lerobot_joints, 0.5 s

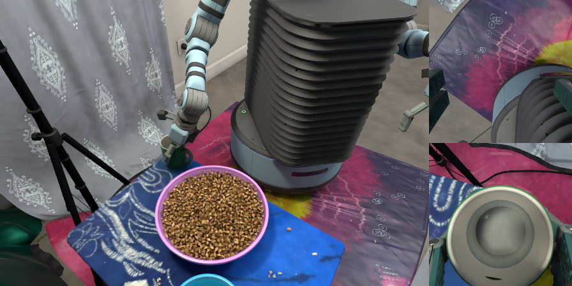R joints -6 29 74 8 -80 -62, 202 -485 316, -21 -36 -91, -87 50 0, 77. L joints 11 0 101 0 -112 0, 356 212 441, 0 0 -100, 0 -100 0, 120. Torso joints 17. Camera 816 -412 880, -74 8 -66, 13 99 -3
{"right_j1.pos": -6.5, "right_j2.pos": 29.3, "right_j3.pos": 73.8, "right_j4.pos": 8.0, "right_j5.pos": -80.0, "right_j6.pos": -62.1, "right_grip.pos": 64, "left_j1.pos": 11.4, "left_j2.pos": 0.0, "left_j3.pos": 101.0, "left_j4.pos": 0.0, "left_j5.pos": -112.4, "left_j6.pos": 0.0, "left_grip.pos": 100, "t1.pos": 16.9}

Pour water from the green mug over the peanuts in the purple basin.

{"right_j1.pos": -6.5, "right_j2.pos": 29.3, "right_j3.pos": 74.0, "right_j4.pos": 7.8, "right_j5.pos": -80.1, "right_j6.pos": -62.1, "right_grip.pos": 56, "left_j1.pos": 11.4, "left_j2.pos": 0.0, "left_j3.pos": 101.0, "left_j4.pos": 0.0, "left_j5.pos": -112.4, "left_j6.pos": 0.0, "left_grip.pos": 100, "t1.pos": 16.9}
